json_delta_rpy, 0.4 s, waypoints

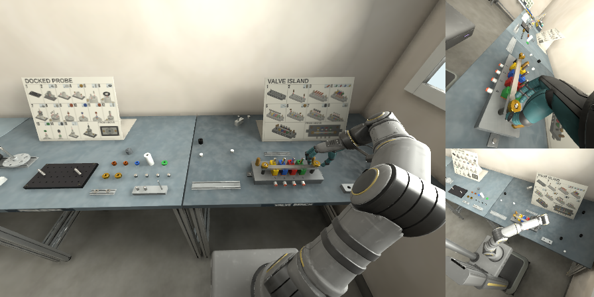R 413 -211 88, 1 -1 -100, 34 94 0, 33, tips 13 16 105, 18 63 106, 3 62 105. Base. Camera 21 155 551, 72 -2 -69, -3 -100 0

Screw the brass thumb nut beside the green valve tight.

{"arm": {"position": {"x": -0.2, "y": -1.0, "z": -0.4}, "rotation": {"roll": 0.6, "pitch": 0.4, "yaw": 18.5}, "grip": 0.22, "thumb": {"thumb_x": -0.9, "thumb_y": 8.7, "thumb_z": 0.0}, "index": {"index_x": 0.0, "index_y": -11.0, "index_z": 0.1}, "middle": {"middle_x": 0.0, "middle_y": -8.5, "middle_z": 0.8}}}
